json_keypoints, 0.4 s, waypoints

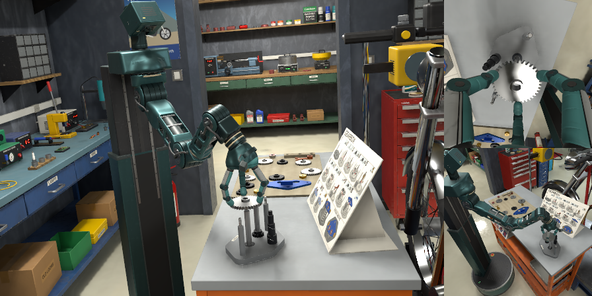R 660 1 159, -1 0 -100, -88 -47 1, 77, tips 0 -47 152, 39 23 153, -41 24 153. Base. Camera 1751 -726 633, -83 51 -24, 54 84 -9
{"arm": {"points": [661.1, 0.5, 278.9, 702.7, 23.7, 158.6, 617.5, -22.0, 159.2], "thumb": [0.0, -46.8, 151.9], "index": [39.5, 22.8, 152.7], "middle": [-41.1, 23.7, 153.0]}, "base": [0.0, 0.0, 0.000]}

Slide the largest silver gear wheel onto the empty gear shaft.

{"arm": {"points": [678.3, -10.0, 269.3, 714.5, 9.6, 149.4, 642.7, -29.1, 149.1], "thumb": [0.0, -24.5, 146.6], "index": [8.0, 4.5, 140.8], "middle": [-7.9, 4.6, 141.0]}}
